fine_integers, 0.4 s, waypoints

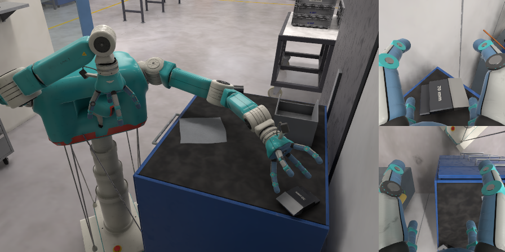R 418 25 219, 0 0 -100, 0 100 0, 126, tips 0 -73 123, 72 0 123, 0 72 123, -72 0 123. L 785 439 108, 95 3 -32, 22 -79 57, 126, tips 0 64 123, 64 0 123, 0 -78 120, -79 0 120. Camera 1213 -86 673, -76 34 -55, 41 91 0
41760,2462,21898,9,-31402,3,12610,0,-7256,12322,7237,0,12328,0,7238,12328,-7238,0,12328,78521,43907,10761,21711,7623,15689,12610,0,6428,12284,6441,0,12320,0,-7842,12040,-7860,0,12019

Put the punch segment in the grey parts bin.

41760,2462,21830,18,-31402,-9,12610,0,-7253,12323,7235,0,12329,0,7235,12329,-7235,0,12329,81527,43303,9787,23148,8986,15025,12570,0,6508,12353,6420,0,12342,0,-7802,12049,-7920,0,11988
